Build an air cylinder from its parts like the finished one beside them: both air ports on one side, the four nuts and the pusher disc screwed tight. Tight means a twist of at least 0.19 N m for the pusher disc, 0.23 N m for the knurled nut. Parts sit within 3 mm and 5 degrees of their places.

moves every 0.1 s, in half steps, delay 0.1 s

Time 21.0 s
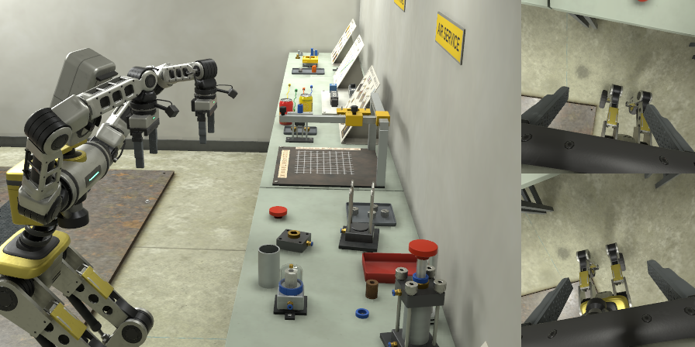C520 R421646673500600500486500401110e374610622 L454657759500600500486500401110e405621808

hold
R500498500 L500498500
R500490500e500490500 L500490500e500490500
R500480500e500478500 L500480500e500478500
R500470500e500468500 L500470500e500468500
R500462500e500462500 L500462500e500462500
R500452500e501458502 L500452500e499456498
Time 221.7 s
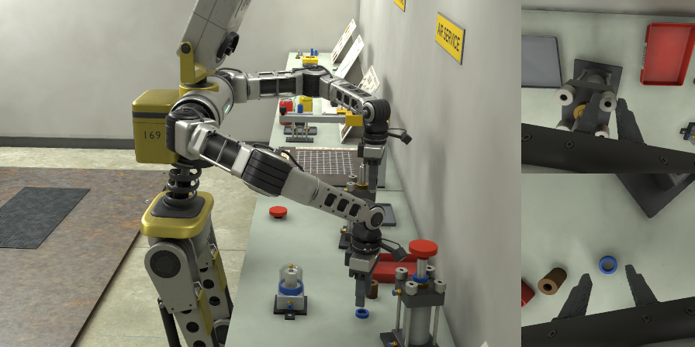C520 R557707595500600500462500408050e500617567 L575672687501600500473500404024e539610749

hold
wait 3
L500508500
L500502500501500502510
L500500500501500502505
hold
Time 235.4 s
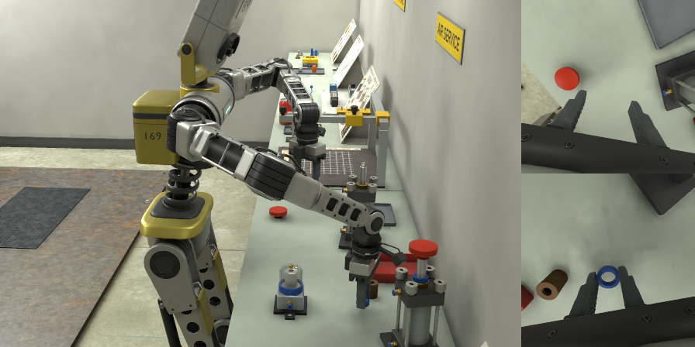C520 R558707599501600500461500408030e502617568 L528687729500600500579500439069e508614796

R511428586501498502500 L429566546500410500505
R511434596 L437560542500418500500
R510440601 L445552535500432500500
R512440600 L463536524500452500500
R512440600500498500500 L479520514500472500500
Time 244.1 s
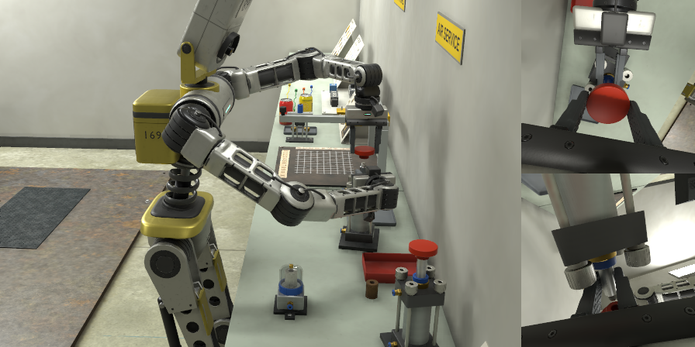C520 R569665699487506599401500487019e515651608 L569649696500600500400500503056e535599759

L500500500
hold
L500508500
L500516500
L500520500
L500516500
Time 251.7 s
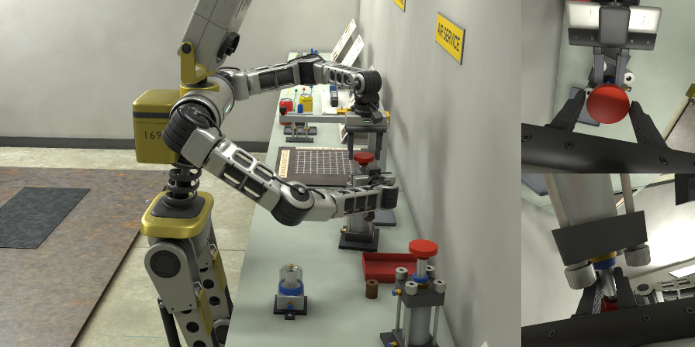C520 R569665699488507599401500487019e515651608 L569654696500600500400500509057e535603759

L501500502500608500490
L501500502500610500490
L500500500500612500490
L500500500500612500500
L502500499500612500500e501500498
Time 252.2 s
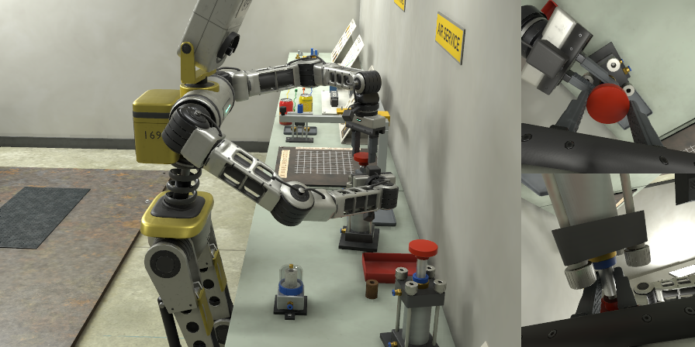C520 R569665699488507599401500488019e515651608 L569654696500600500464500593056e535605760

L502500499500612500500
L502500499500612500500
L500500500500612500500
L502500499500612500500
L502500499500612500500
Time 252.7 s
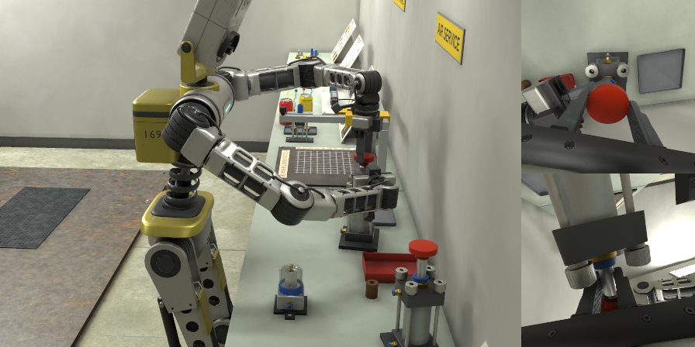C520 R569665699488507599401500488019e515650608 L569654696500600500563500578056e536606760

L499500498499610498500
L499500498499610498500
L499500498500612500500
L501500498500612500500
L499500498500612500500e499496502
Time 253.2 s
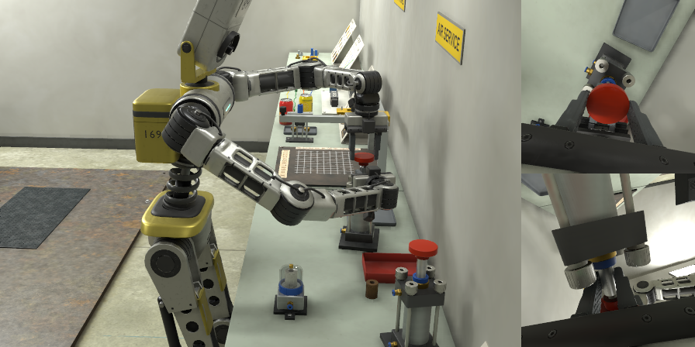C520 R569665699488507599401500488019e515650608 L569654696500600500599500486056e536607759

L499500498500612500500
L499500498500612500500
L499500496500612500500
L499500498500612500500
L498500499498612501500
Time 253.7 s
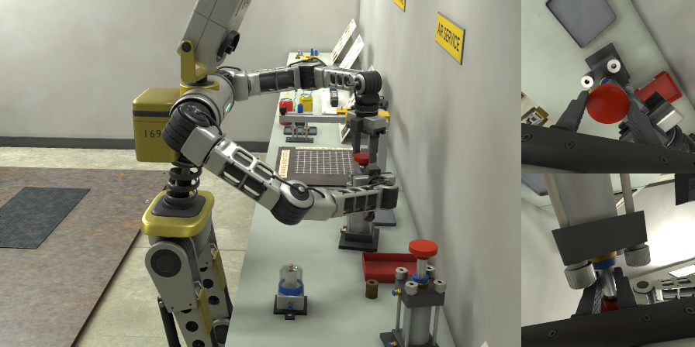C520 R569665699487507599401500487019e514650608 L570654696500600500537500407056e536607759

L498500499500612500500
L498500499500612500500
L498500499501612502500
L498500499501604502500
L498500501501566502500
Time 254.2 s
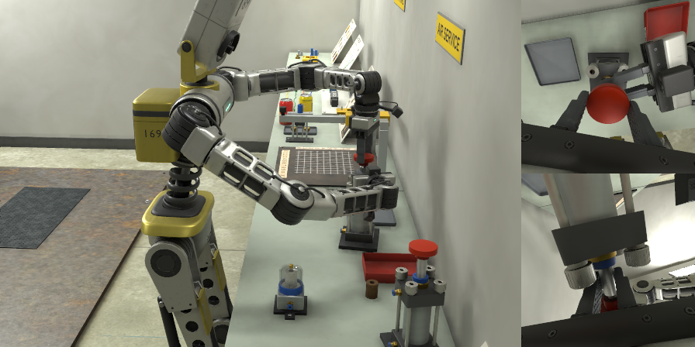C520 R569665699487507599401500487019e515650608 L570654696500600500440500420056e536608759

L498500501500524500500
hold
hold
L498500501501454502510
L498500501501408502509
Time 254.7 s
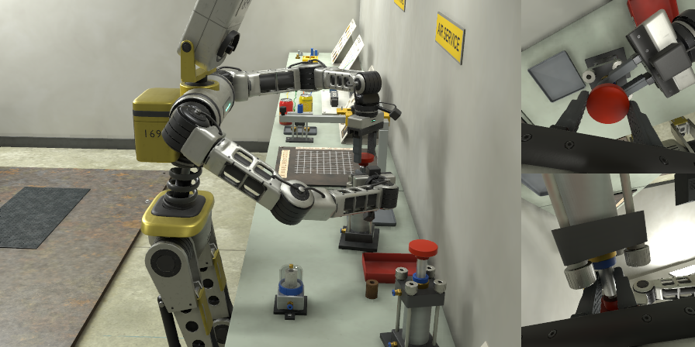C520 R569665699487507599401500487019e515650608 L569654696500600500442500419066e536608759

L500500500500388500500
L500500500500388500500e497492505
L500500500500388500500
L500500500500388500500
L500500500500388500500
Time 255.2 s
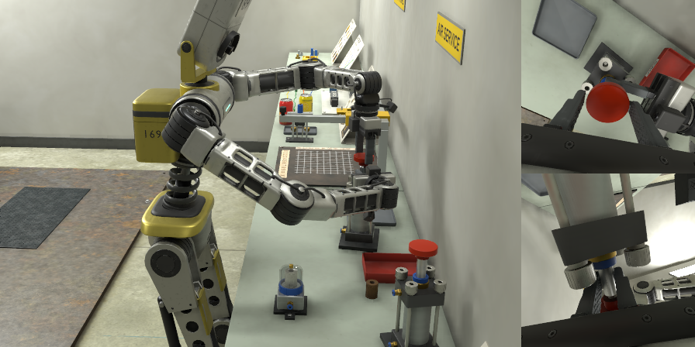C520 R569665699487507599401500487019e515650608 L569654696500600500541500409065e536607759

L500500500500390500500
L501500502500390500500
L502500501499388498500
L500500500499388498500
L500498500500388500500
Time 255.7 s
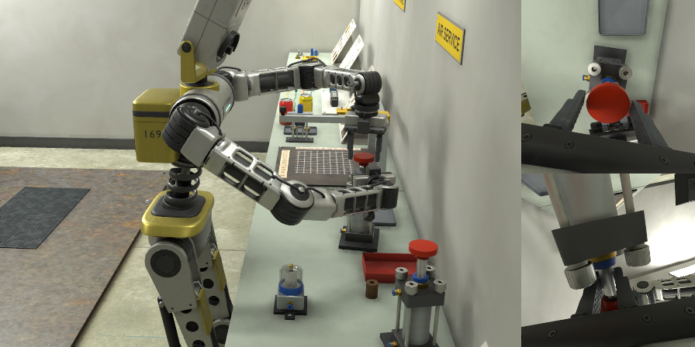C520 R569665699487507599401500487019e515650608 L569654696500600500599500490065e536607760

L500498500500388500500e499488498
L500500500500388500500
L500502500500390500500
L500500500500390500500
L500500500500388500500
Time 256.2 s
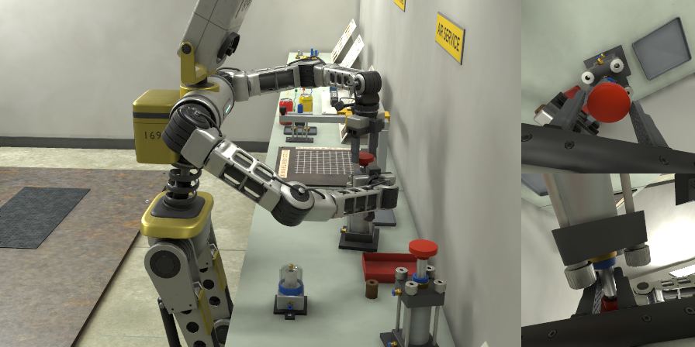C520 R569665699487507599401500487019e515651608 L569654696500600500559500581065e536605759

L500500500500388500500
L500500500500388500500
L500500500500390500500
L500500500500390500500
L500500500500388500500
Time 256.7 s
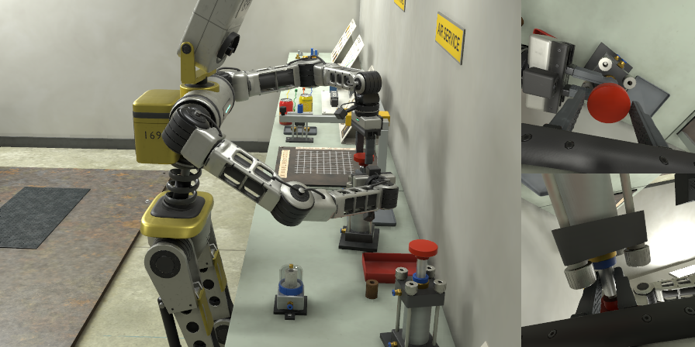C520 R569665699487507599401500487019e515651608 L569654696500600500460500592065e536605759

L500500500500388500500
L500500500500388500500
L500500500500388500500
L500500500500396500500
L500500500500436500500e499492502
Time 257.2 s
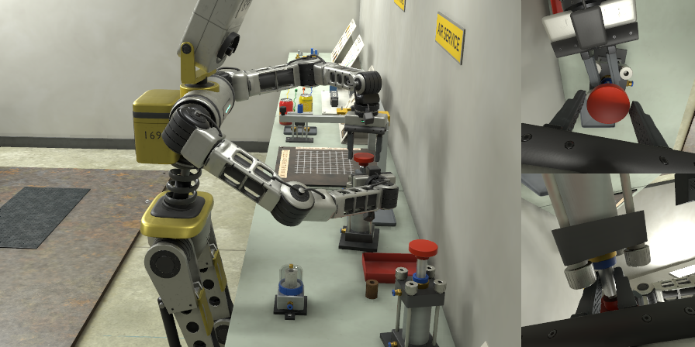C520 R569665699487507599401500487019e515651608 L569654696500600500401500513065e535604759

L501500502500484500460
L499500502500542500460
L500502500500588500460
L500502500500610500490
L500502500500612500490
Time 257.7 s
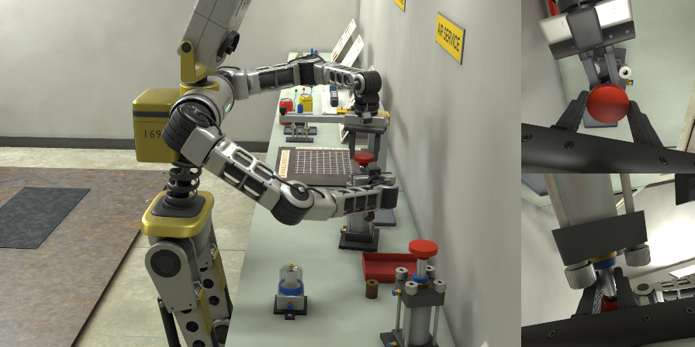C520 R569665699488507599401500488019e515650608 L569654696500600500416500554056e535604759

L500502500500612500490
L500502500500612500500
L500502500500612500500
L502502499500612500500
L502502499500612500500
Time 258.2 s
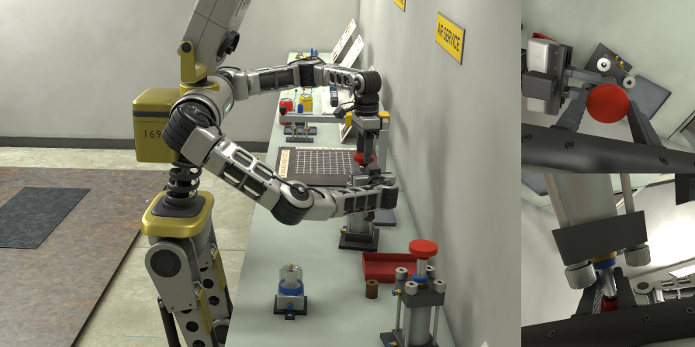C520 R569665699488507599401500488019e515650608 L569654696500600500505500600056e536606760

L502502499500610500500
L500502500500610500500
L500502500500612500500
L499502498500612500500e500498500
L501502498500612500500
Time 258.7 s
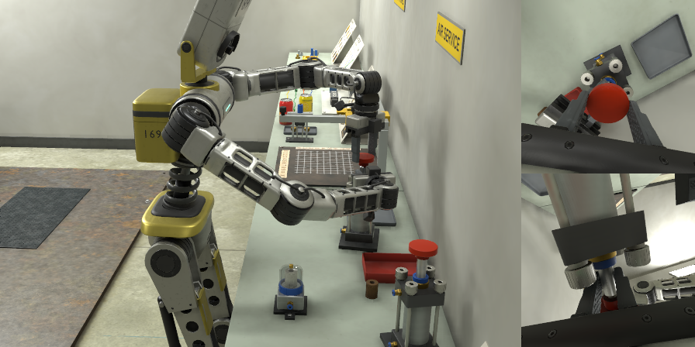C520 R569665699488507599401500488019e514650608 L569654696500600500589500547056e536606760

L501502498500612500500
L499502498500612500500
L499502498500612500500
L499502498500612500500
L499502498500612500500
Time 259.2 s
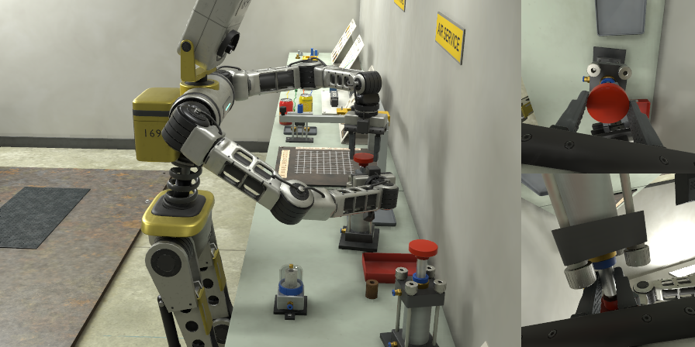C520 R569665699488507599401500488019e514650608 L569654696500600500585500447056e536607759

L499502498500612500500
L499502498500612500500
L499502498500612500500
L498502499500612500500
L498502499500612500500
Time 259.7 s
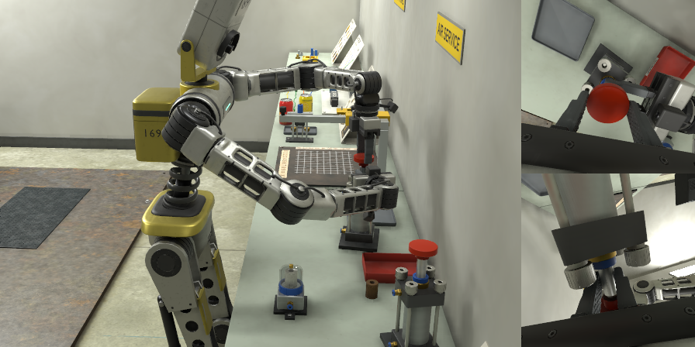C520 R569665699488507599401500487019e514650608 L570654696501600500496500400056e536608759

L498502499501612502500
L498502499501604502500
L498502501501566502500
hold
hold
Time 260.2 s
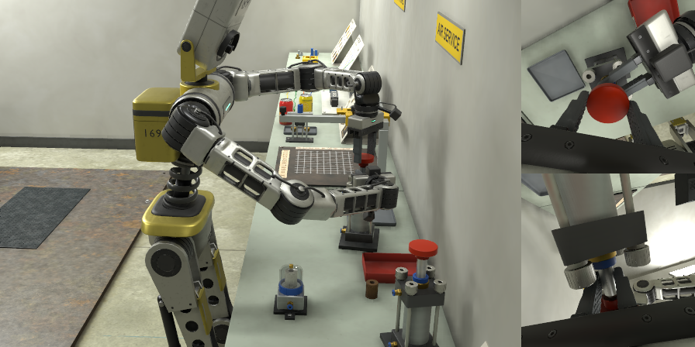C520 R569665699487507599401500487019e515650608 L570654696500600500432500427056e536608759

L498502501500500500500
hold
hold
L500500500500500500500
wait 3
L498500501500452500510
L498502501500406500509
L500502500500390500500
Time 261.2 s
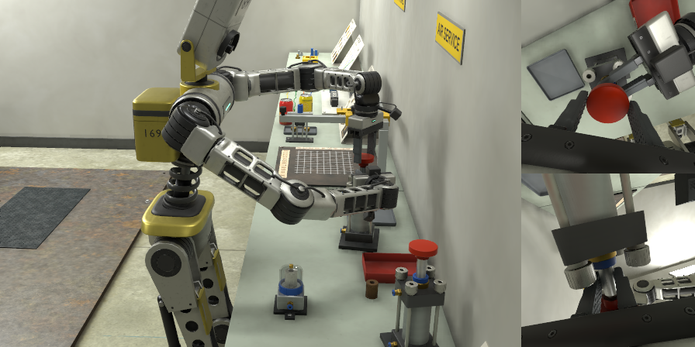C520 R569665699487507599401500487019e515650608 L569654696500600500451500413066e536609759

L502500499500388500500
L500500500500388500500
L500500500500388500500
L501500502500388500500
L500500500500388500500
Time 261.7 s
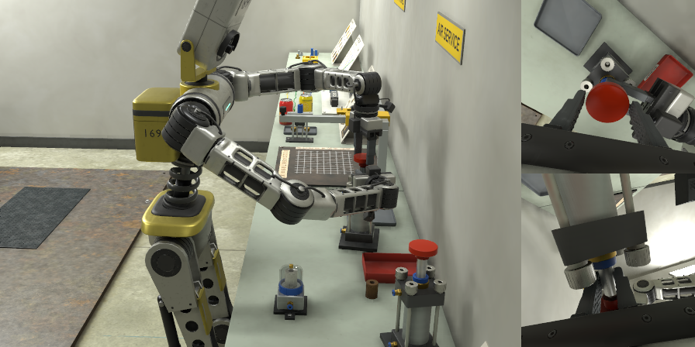C520 R569665699487507599401500487019e515650608 L569655696500600500550500414065e536609759

L500500500500388500500
L500500500500390500500
L500500500499390498500e500492500
L500500500499388498500
L500498500500388500500
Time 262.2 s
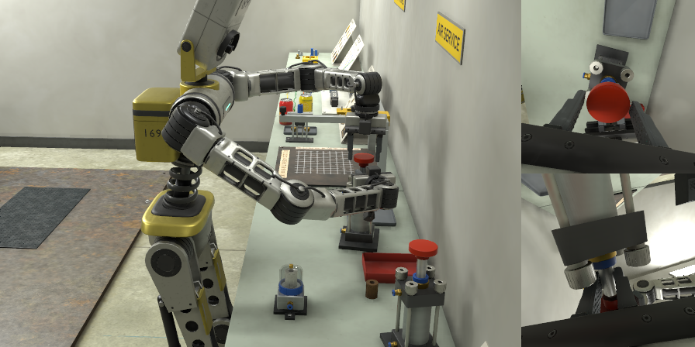C520 R569665699487507599401500487019e515650608 L569654696500600500600500500065e536608759

L500500500498388501500
L500500500500388500500
L501502502500390500500
L500500500500390500500
L500500500500388500500
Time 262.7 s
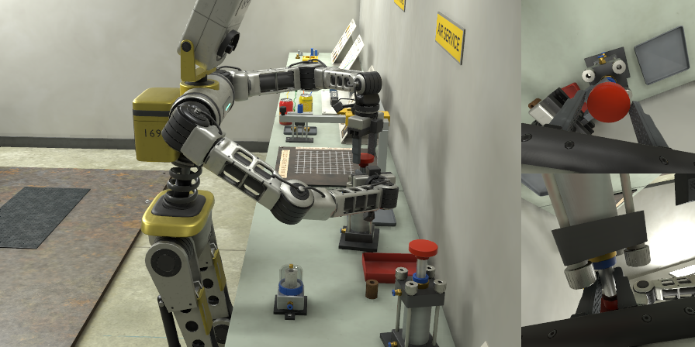C520 R569665699487507599401500487019e515650608 L569655696500600500550500586065e536608759

L500500500500388500500
L500500500500388500500
L500500500500388500500
L500500500500390500500e499492502
L500500500500390500500
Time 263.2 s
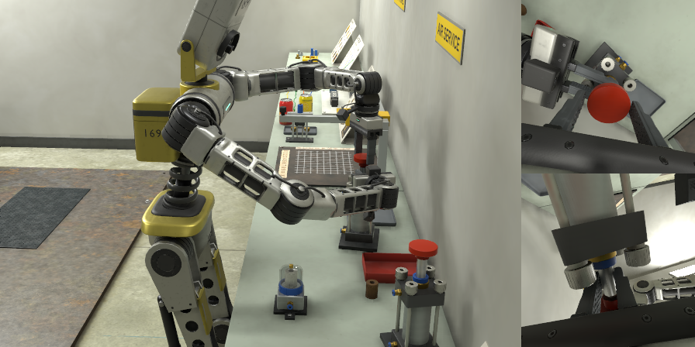C520 R569665699487507599401500487019e515650608 L569654696500600500450500587065e536607759

L498500501500388500500
L500500500500388500500
L501500502500396500500
L501500502500434500500
L500500500500484500460
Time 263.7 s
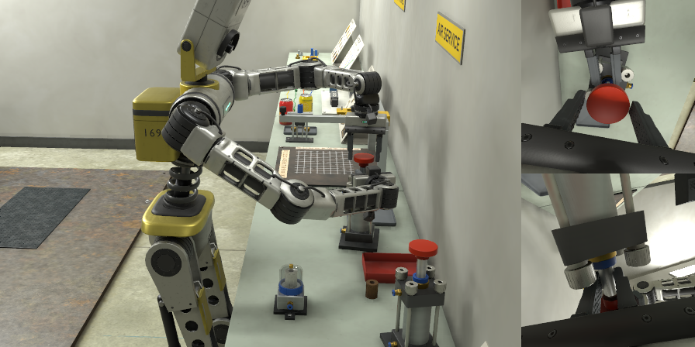C520 R569665699487507599401500487019e514650608 L569654696500600500400500507065e536607760

L500500500500544500460
L500500500500590500460
L500500500500608500490
L500500500500610500490
L500500500500612500490
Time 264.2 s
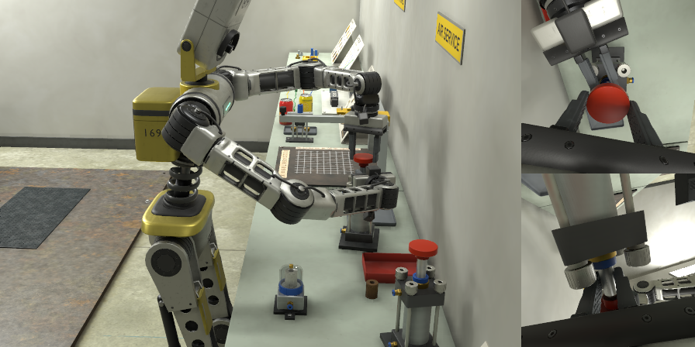C520 R569665699488507599401500487019e514650608 L569655696500600500422500562056e536607760

L500500500500612500500
L500500500500612500500
L500500500500612500500
L500500500500612500500
L500500500500612500500
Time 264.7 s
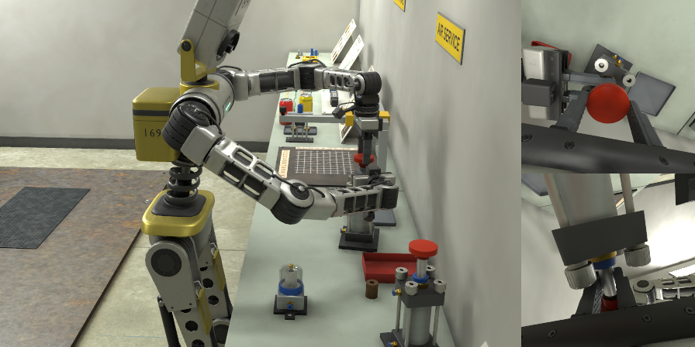C520 R569665699488507599401500488019e514650608 L569655696500600500515500599056e536608760

L499500498500612500500
L499500498500612500500
L499500498500612500500
L499500498500612500500
L499500498500612500500e499494502
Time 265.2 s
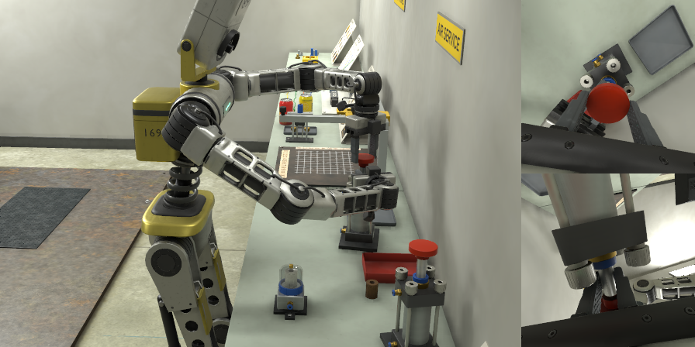C520 R569665699488507599401500488019e514650608 L569655696500600500593500537056e536609759

L499500498500612500500
L499500498500612500500
L499500498500612500500
L499500498500612500500
L499500498500612500500
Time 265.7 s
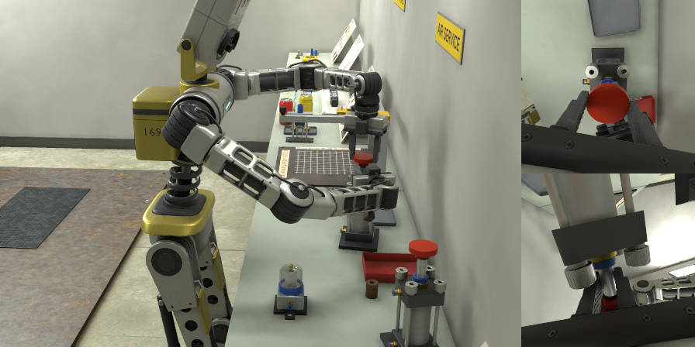C520 R569665699488507599401500488019e514649608 L569655696500600500578500438056e536608759

L499500498498612501500
L499500498498610501500
L499500498500610500500
L499500498500612500500
L498500499500612500500
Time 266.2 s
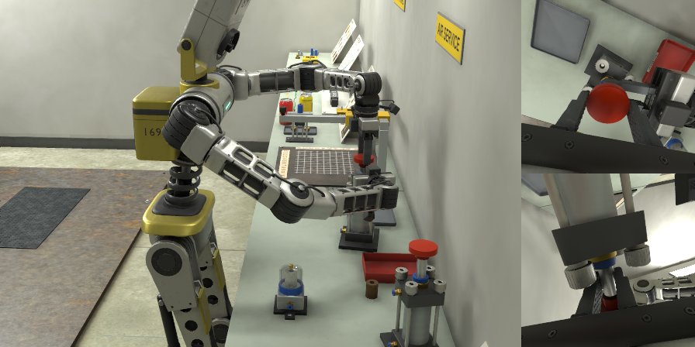C520 R569665699488507599401500488019e514649608 L570655696500600500486500401056e536609759

L498500501500604500500
L500500500500566500500
L500500500501524502500
hold
L500500500500500500500
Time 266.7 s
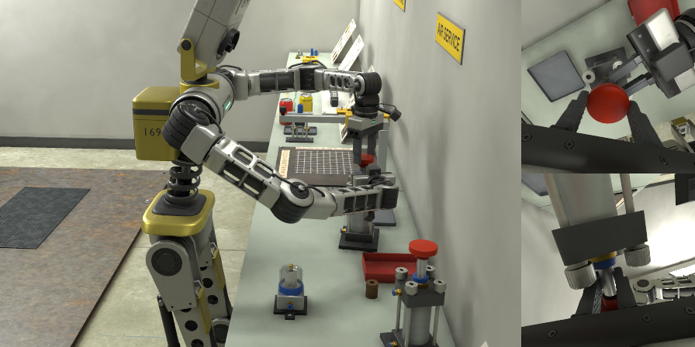C520 R569665699488507599401500487019e514649608 L569655696500600500432500427056e536609759

L500500500500492500510
L500500500500454500509
L500500500500412500500
L500500500500392500500
L500500500500388500500
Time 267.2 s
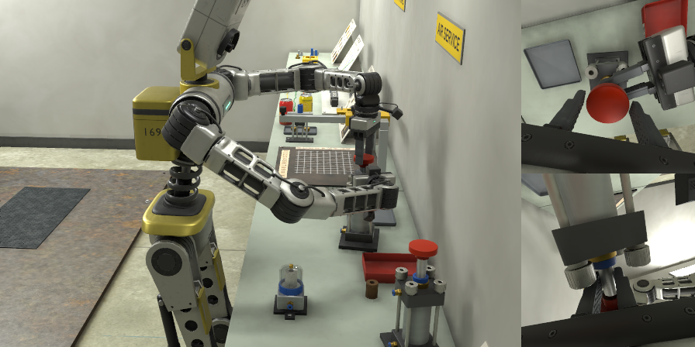C520 R569665699487507599401500487019e514649608 L569655696500600500470500405065e536609759

L500500500500388500500
L500500500499390498500e499494502
L500500500499390498500
L498500501500388500500
L500498500500388500500
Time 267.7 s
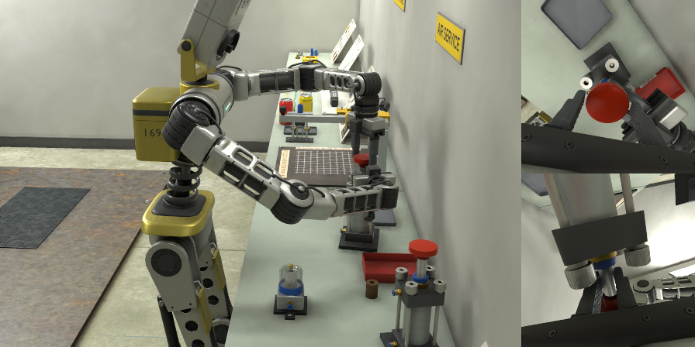C520 R569665699487507599401500487019e514650608 L569655696500600500567500426065e536609759

L500500500500388500500
L500500500500388500500
L501500502500388500500
L500500500500390500500
L500500500500390500500
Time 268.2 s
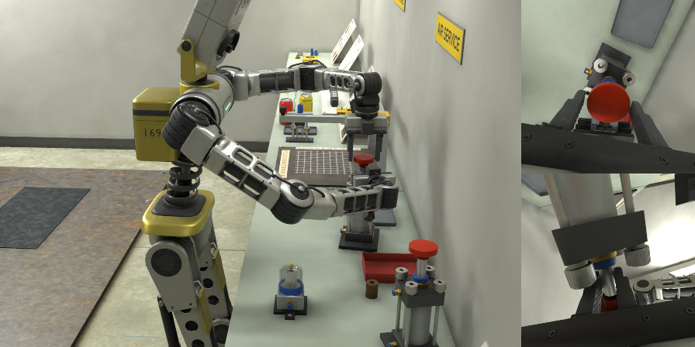C520 R569665699487507599401500487019e514650608 L569655696500600500598500521065e536609759

L500500500499388498500e499490502
L500500500499388498500
L500500500500388500500
L500500500500388500500
L500500500500390500500
